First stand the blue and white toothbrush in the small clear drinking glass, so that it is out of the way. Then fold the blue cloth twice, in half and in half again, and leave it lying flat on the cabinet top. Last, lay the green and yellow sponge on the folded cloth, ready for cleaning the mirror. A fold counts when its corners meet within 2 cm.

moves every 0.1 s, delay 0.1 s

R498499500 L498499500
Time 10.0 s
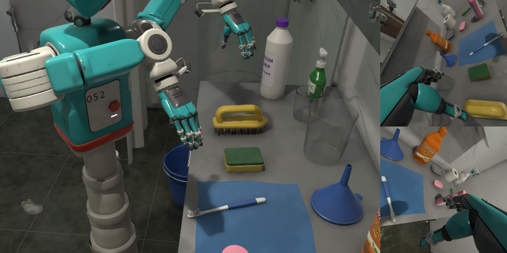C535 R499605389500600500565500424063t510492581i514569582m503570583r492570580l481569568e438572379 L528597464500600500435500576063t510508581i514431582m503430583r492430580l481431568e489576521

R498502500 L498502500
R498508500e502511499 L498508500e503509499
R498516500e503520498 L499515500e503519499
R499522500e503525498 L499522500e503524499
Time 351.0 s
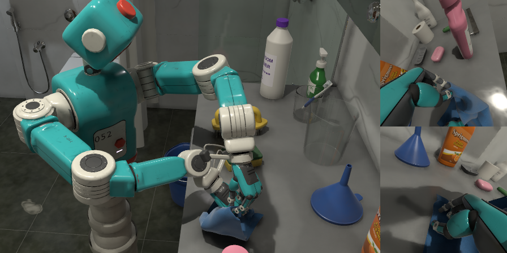C535 R530662396534590528567498426008t509518582i510544583m504528549r494527543l486526539e454626383 L522634370468595496436482575000t508474581i511464582m504470542r494472537l486472534e513601439

R498486501496494501500t501500500
R498487501497495501500t502502500
R498491501498497500500
hold
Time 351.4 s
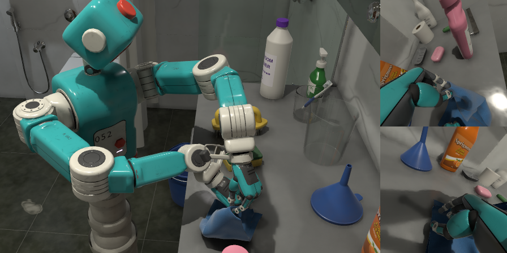C535 R530658396531591527573496431009t509517582i510543583m504528549r494527543l486526539e454623383 L522634370468595496436482575000t508474581i511464582m504470542r494472537l486472534e514601439

hold
hold
hold
R496500501500497501500t500488500i500513500
R494500501500493502500t500477500i500524500
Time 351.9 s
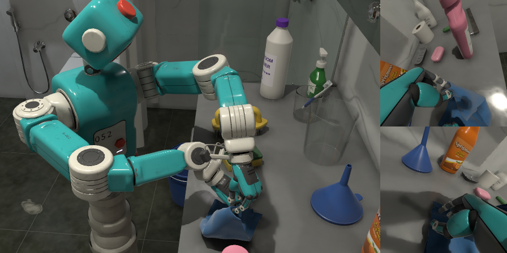C535 R530657396531591527573495432009t510517582i510544583m504528549r494527543l486526539e454622382 L522634370468595496436482575000t508474581i511464582m504470542r494472537l486472534e514601439

R492499501500489503500t500478500i500522499
R490498501500487504500
R489498502500485504500
R489498502500484504500
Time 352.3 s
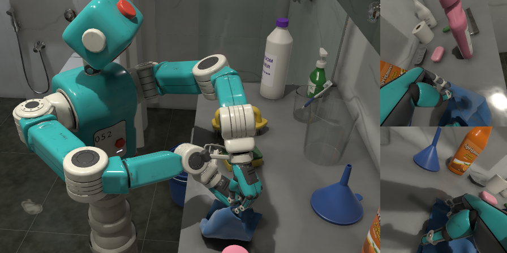C535 R526657396521593531584499445043t510494582i510566583m504528549r494527543l486526539e452622381 L522634370468595496436482575000t508474581i511464582m504470542r494472537l486472534e514601439

R489498503500485504500
R490499503500488504500
R492499502500491503500
R495499501500494502500
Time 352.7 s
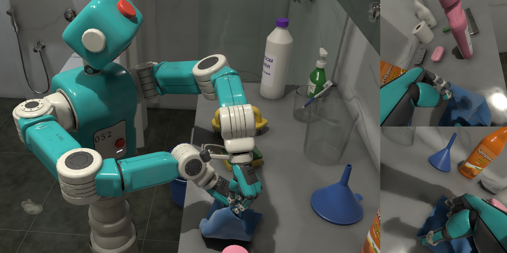C535 R523656397509594534593504463043t510494582i510565583m504528549r494527543l486526539e450621379 L522634370468595496436482575000t508474581i511464582m504470542r494472537l486472534e514601439

R497499501
hold
hold
hold
R496505502
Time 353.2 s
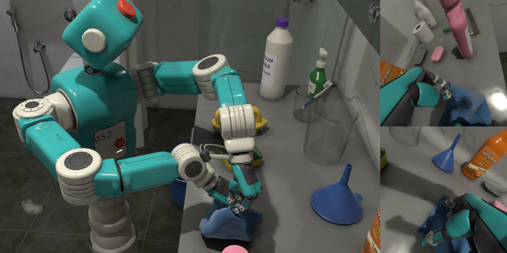C535 R522656397507594534594505467044t510494582i510566583m504528549r494527543l486526539e450621379 L522634370468595496436482575000t508474581i511464582m504470542r494472537l486472534e514601439

R495510502
R495509502
R496507502
R497506502
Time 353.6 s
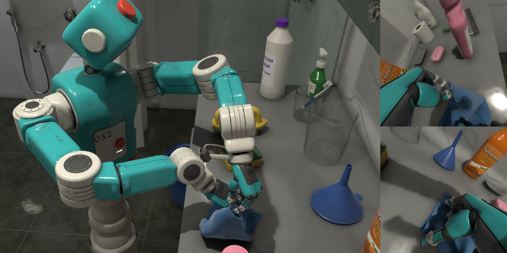C535 R521659398507594534594505466044t510494582i510567583m504528549r494527543l486526539e449623378 L522634370468595496436482575000t508474581i511464582m504470542r494472537l486472534e514601439

R498506501
hold
hold
hold
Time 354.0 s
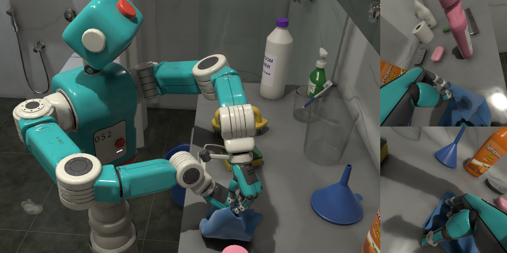C535 R521662398507594534594505466044t510494582i510567583m504528549r494527543l486526539e449624378 L522634370468595496436482575000t508474581i511464582m504470542r494472537l486472534e514601439

hold
R498500501
Rt500503500i500498500
R500500500t500507501i500495501m500500499
R501500500t500505500i500498500m500501500
R501500500t500503500i500499499
R501500499t500504500i500501499
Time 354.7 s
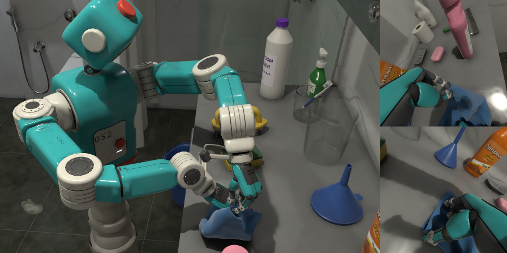C535 R521662398507594534594505466036t510499582i510562584m504529549r494527543l486526539e450624379 L522634370468595496436482575000t508474581i511464582m504470542r494472537l486472534e514601439

R501500499
R501500500i500503499
R501500501
Rt500502500i500505499
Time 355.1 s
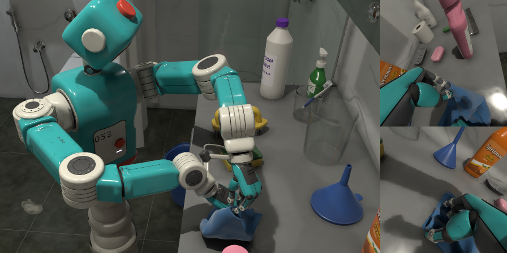C535 R523662397507594534594505466032t510503582i510560584m504529549r494527543l486526539e450624379 L522634370468595496436482575000t508474581i511464582m504470542r494472537l486472534e513601439

R498500501t500507500i500498500m500499499l500500499
Rt500513499i500491501m500500498r500500498l500500498
Rt500514499i500488501
R498500501t501512498i501488499m500500498r500500498l500500498
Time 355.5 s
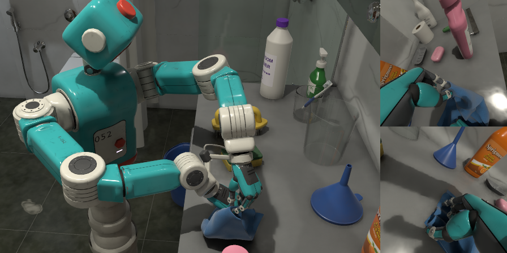C535 R523662397507594534594505466025t510509582i510559584m504529548r494527543l486526538e451624380 L522634370468595496436482575000t508474581i511464582m504470542r494472537l486472534e513601439

Ri500491498m500500498r500500498
Rt500502499i500497498m500500498l500500498
Rt500510499i500491497m500500498r500500498
Rt500508500i500494499m500500498l500501499
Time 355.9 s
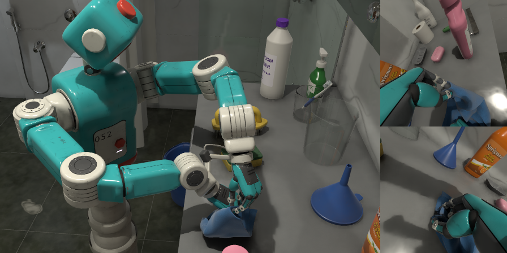C535 R523662397507594534594505466009t511520581i511547583m504529546r494526540l486526536e451624380 L522634370468595496436482575000t508474581i511464582m504470542r494472537l486472534e513601439

Rt500505500i500496499r500501499l500501500
Rt499500500i499501500m500500501r500501501l500501501
Rt499499500
Ri500502501m500500502r500500502l500500502
Rt500499501m500500502
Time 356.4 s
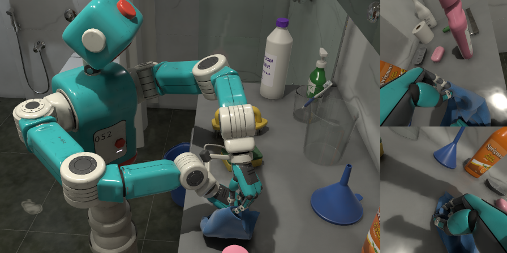C535 R523662397507594534594505466002t510525581i510544582m504529545r494527540l486527536e451624380 L522634370468595496436482575000t508474581i511464582m504470542r494472537l486472534e514601439

Rr500499502
Rl500499501
Rm500500501
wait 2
R500499500t500496500i500501500m500500501r500500501l500500501
R501499500500499500500t500490500i500504500
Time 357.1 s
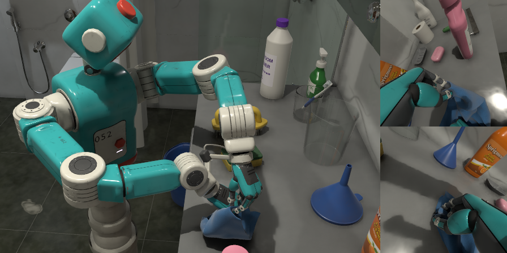C535 R523662397507594534594505466004t510524582i510545583m504529547r494526542l486526538e451624380 L522634370468595496436482575000t508474581i511464582m504470542r494472537l486472534e514601439

R501499500500499501500t500489500m500500501
R501499500t500489500i500506500
R501499500
R501500500t500494500i500505500
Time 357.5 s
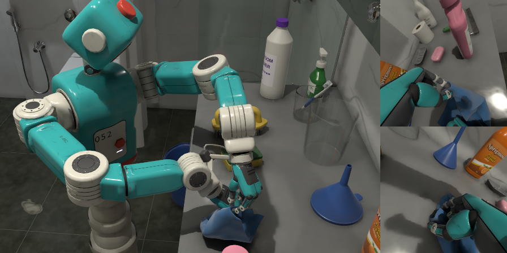C535 R524662397506594534594506467018t510512582i510550583m504529548r494526543l486526539e452624381 L522634370468595496436482575000t508474581i511464582m504470542r494472537l486472534e514601439

R501500500500499501500
hold
R499499501i499502500
Ri499502500
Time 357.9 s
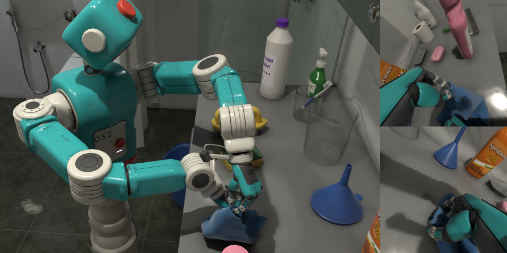C535 R525662396504594534595507468024t510507582i510554583m504529549r494526543l486526539e453624382 L522634370468595496436482575000t508474581i511464582m504470542r494472537l486472534e514601439

Ri499502500
hold
hold
Ri500501500
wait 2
R497494501500501498500
R497488501499502496500
R497484502499502495500
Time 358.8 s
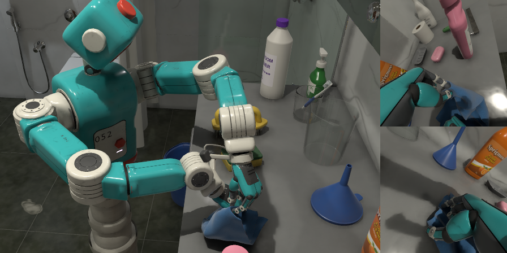C535 R525660396506594534594506467025t510507582i510556583m504529549r494526543l486526539e453624382 L522634370468595496436482575000t508474581i511464582m504470542r494472537l486472534e514601439

R497485502499502495500i500499500
R497490501
hold
hold
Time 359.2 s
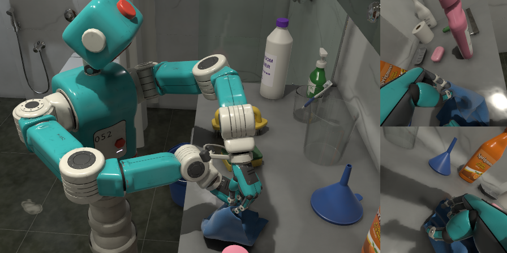C535 R525655396512594533594500465025t510507582i510555583m504529549r494526543l486526539e451621380 L522634370468595496436482575000t508474581i511464582m504470542r494472537l486472534e514601439

hold
R501501498499503499500
R504503496499506499500
R504504496499507499500
R503504497499506499500
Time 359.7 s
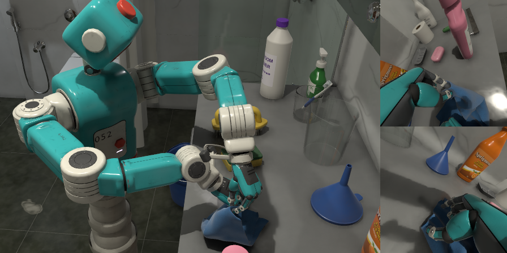C535 R526656395514594532592499461025t510507582i510555583m504529549r494526543l486526539e452622380 L522634370468595496436482575000t508474581i511464582m504470542r494472537l486472534e514601439

R501505498
R499507500500501500500
R499507502
R499507502
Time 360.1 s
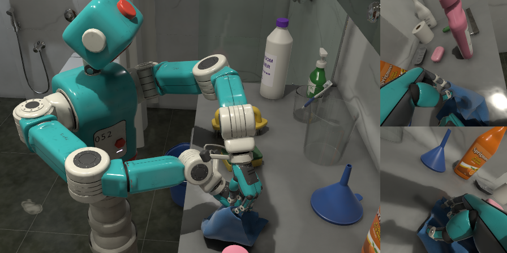C535 R528659394516594530590499456025t510507582i510555583m504529549r494526543l486526539e453623381 L522634370468595496436482575000t508474581i511464582m504470542r494472537l486472534e514601439

R498507501
R497507500
hold
R498502501
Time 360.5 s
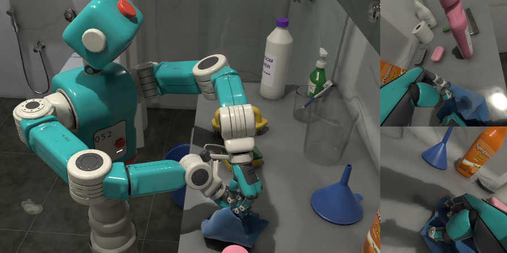C535 R528662394516594530590499456025t510507582i510555583m504529549r494526543l486526539e453624382 L522634370468595496436482575000t508474581i511464582m504470542r494472537l486472534e514601439

Rt498500500
hold
hold
R498501501501499502500
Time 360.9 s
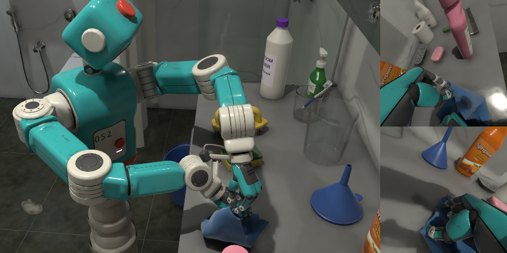C535 R528662394516594530590499456025t511507582i510555583m504529549r494526543l486526539e453625382 L522634370468595496436482575000t508474581i511464582m504470542r494472537l486472534e513601439

R498501500501498504500t497500500
R498501500501498503500
R498501501t496496500i500503500
Rt497495500i500504500
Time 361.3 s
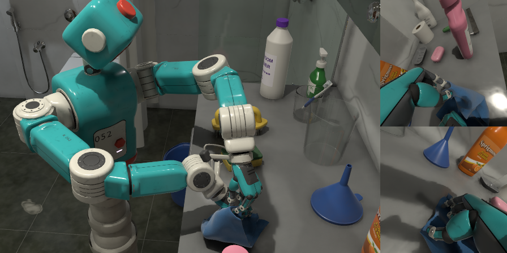C535 R528662394512594532591503458025t510507582i510555583m504529549r494526543l486526539e454624383 L522634370468595496436482575000t508474581i511464582m504470542r494472537l486472534e513601439

R499501501t498492500i500507500
Rt498493500i500507500
R499502501t499492499i500509499
Rt499492499i500509499
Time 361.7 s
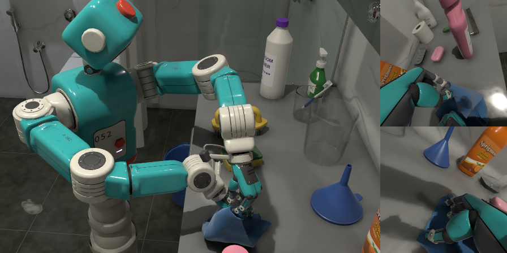C535 R528662394512594532591503458033t509501582i510559583m504529549r494526543l486526539e454625383 L522634370468595496436482575000t508474581i511464582m504470542r494472537l486472534e513601439

Rt499489498i500513498
R499501500t499489498i500514497
R500502500t499486496i500517495
Rt499489495i499510495
R499500501
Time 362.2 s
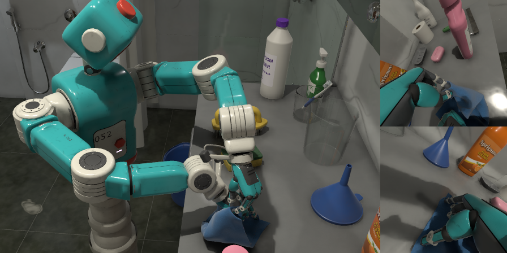C535 R529663393512594532591503458048t509492581i511572581m504529549r494526543l486526539e455625383 L522634370468595496436481575000t508474581i511464582m504470542r494472537l486472534e513601439

Rt500497498i499499500
Rt501504502i500495502
Rt501506503i500495502
Rt501506503i500497501
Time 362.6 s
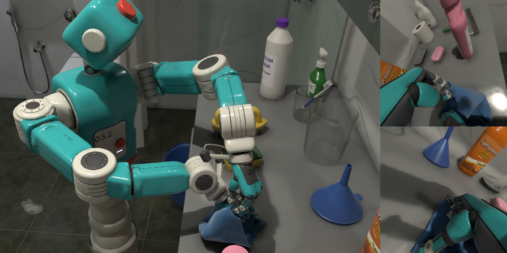C535 R529663393512594532591503458055t509486578i510572581m504529549r494526543l486526539e455625384 L522634370468595496436482575000t508474581i511464582m504470542r494472537l486472534e514601439

Ri500498501
Rt500503501
hold
Rt500502501
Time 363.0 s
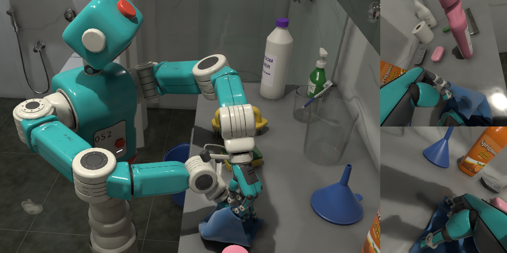C535 R529663393512594532591503458047t510492581i510569582m504529549r494526543l486526539e455625384 L522634370468595496436482575000t508474581i511464582m504470542r494472537l486472534e514601439

hold
hold
R496493502t500502500
R495487503
R492484504499501498500t499500500i500501500
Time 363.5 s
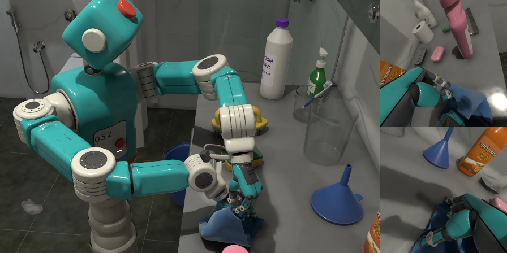C535 R529661394512594532591503458045t510494582i510568582m504529549r494526543l486526539e455624383 L522634370468595496436482575000t508474581i511464582m504470542r494472537l486472534e513601439

R489486505499502497500t500499500
R491491503t500499500
hold
hold
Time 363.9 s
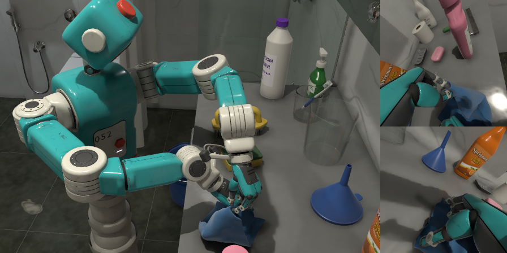C535 R526656395515594531590500457046t510493581i510569582m504529549r494526543l486526539e452621380 L522634370468595496436482575000t508474581i511464582m504470542r494472537l486472534e514601439

hold
R496499501501496502500t500513501i500488501
R494499501501492504500
R494499500502492504500t500507501i500493501
R495499501502493503500t500505500i500496500
